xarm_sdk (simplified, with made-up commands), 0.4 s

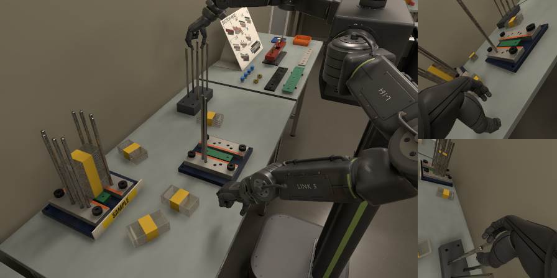R 624 -134 291, -1 0 -100, 83 56 0, 26, tips 12 20 105, 20 59 105, 6 59 105, -9 34 55, -18 33 50. L 248 399 73, 0 0 -100, -96 27 0, 43, tips 13 -11 104, 20 -67 105, 5 -67 105, -8 -34 55, -18 -33 50. Base. Camera 103 882 691, 33 -72 -61, -91 -42 1
right.set_servo_cartesian([623.9, -133.7, 291.0, -179.8, -0.4, 124.1])
right.set_gripper_position(274)
right.move_thumb(12.1, 20.4, 104.6)
right.move_index(20.0, 58.8, 105.5)
right.move_middle(5.6, 59.1, 105.3)
right.move_ring(-8.7, 33.8, 55.3)
right.move_little(-17.8, 32.6, 50.3)
left.set_servo_cartesian([247.6, 399.3, 73.2, -179.7, 0.0, -105.8])
left.set_gripper_position(449)
left.move_thumb(12.9, -11.5, 104.0)
left.move_index(20.3, -66.7, 105.4)
left.move_middle(5.4, -66.6, 105.5)
left.move_ring(-8.2, -33.9, 55.2)
left.move_little(-18.2, -33.0, 49.7)
base.move(0.0, 0.0, 0.0)

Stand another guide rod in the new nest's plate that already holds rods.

right.set_servo_cartesian([624.4, -135.0, 272.9, -179.8, -0.4, 124.1])
right.move_thumb(12.1, 20.3, 104.6)
right.move_index(20.2, 58.0, 105.5)
right.move_ring(-8.7, 33.3, 55.7)
right.move_little(-17.7, 32.5, 50.4)
left.set_servo_cartesian([247.6, 399.5, 73.1, -179.7, 0.0, -105.8])
left.set_gripper_position(447)
left.move_thumb(12.8, -11.5, 104.0)
left.move_little(-18.1, -33.0, 49.5)
base.move(0.1, 0.1, 0.0)
